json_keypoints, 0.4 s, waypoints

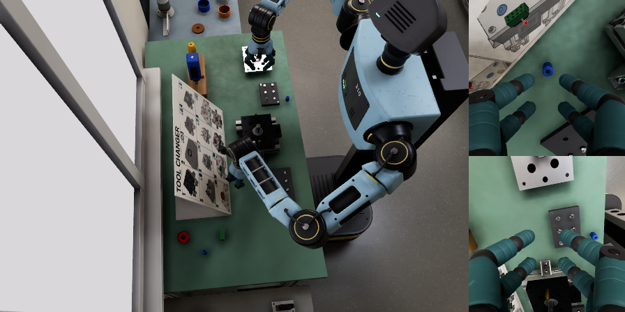R 348 -283 1000, 0 0 -100, -99 16 0, 26, tips 19 -21 131, 19 21 131, -19 21 131, -19 -21 131. L 446 110 889, 0 0 -100, -70 -72 0, 25, tips 19 21 131, 19 -21 131, -19 -21 131, -19 21 131. Base. Camera 482 577 2106, -1 -41 -91, -100 8 -2
{"right": {"points": [347.9, -283.1, 1120.0, 370.8, -286.4, 1000.0, 325.6, -279.2, 999.9], "thumb": [18.6, -20.7, 131.3], "index": [18.6, 21.3, 130.7], "middle": [-18.6, 20.8, 131.2], "ring": [-18.6, -20.7, 131.3]}, "left": {"points": [445.4, 110.1, 1009.3, 429.8, 93.5, 889.3, 461.5, 126.1, 889.3], "thumb": [18.6, 20.8, 130.9], "index": [18.6, -20.9, 130.9], "middle": [-18.6, -20.9, 130.7], "ring": [-18.6, 21.4, 130.7]}, "base": [0.0, 0.0, 0.000]}

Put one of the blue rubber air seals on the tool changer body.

{"right": {"points": [348.0, -283.3, 1119.9, 371.0, -286.6, 999.9, 325.4, -279.4, 999.8], "thumb": [18.6, -20.7, 131.5], "index": [18.6, 22.2, 130.7], "middle": [-18.6, 20.9, 131.2], "ring": [-18.6, -20.5, 131.2]}, "left": {"points": [445.3, 107.5, 981.1, 429.6, 90.6, 861.1, 461.7, 123.7, 861.1], "thumb": [18.6, 21.5, 131.1], "index": [18.6, -21.1, 131.5], "middle": [-18.6, -20.8, 130.8], "ring": [-18.6, 22.4, 131.1]}, "base": [0.0, -0.1, 0.000]}
